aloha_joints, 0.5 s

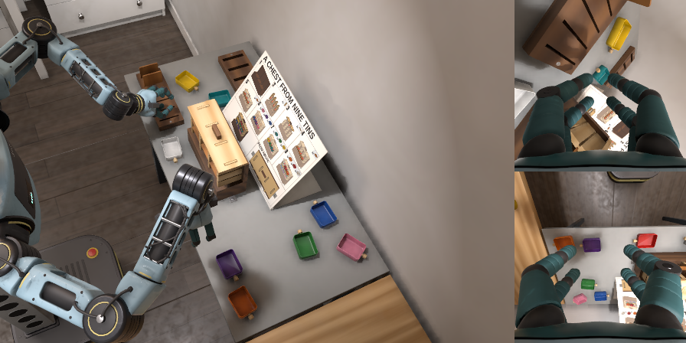R joints 103 56 -81 96 100 -109 -48, 474 -277 290, 0 0 -100, 0 100 0, 60, tips 19 -38 131, 19 38 131, -19 38 131, -19 -38 131. L joints 84 53 -102 118 26 -83 -54, 559 250 126, 71 33 -62, 33 62 71, 18, tips 19 17 131, 19 -17 131, -19 -17 131, -19 17 131. Torso joints 654. Base. Camera 341 -724 1352, 27 43 -86, 91 -41 8
[1.463, 0.918, -1.774, 2.052, 0.461, -1.456, -0.946, 0.16, 0.019, 0.017, 0.131, 0.019, -0.017, 0.131, -0.019, -0.017, 0.131, -0.019, 0.017, 0.131, 1.801, 0.979, -1.407, 1.673, 1.744, -1.906, -0.837, 0.54, 0.019, -0.038, 0.131, 0.019, 0.038, 0.131, -0.019, 0.038, 0.131, -0.019, -0.038, 0.131, 0.654, 0.000, 0.000, 0.000]

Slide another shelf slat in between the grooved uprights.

[1.486, 1.050, -1.559, 1.668, 1.160, -1.414, -1.162, 0.16, 0.019, 0.017, 0.131, 0.019, -0.017, 0.131, -0.019, -0.017, 0.131, -0.019, 0.017, 0.131, 1.801, 0.978, -1.407, 1.672, 1.744, -1.906, -0.838, 0.54, 0.019, -0.038, 0.131, 0.019, 0.038, 0.131, -0.019, 0.038, 0.131, -0.019, -0.038, 0.131, 0.654, 0.000, 0.000, 0.000]
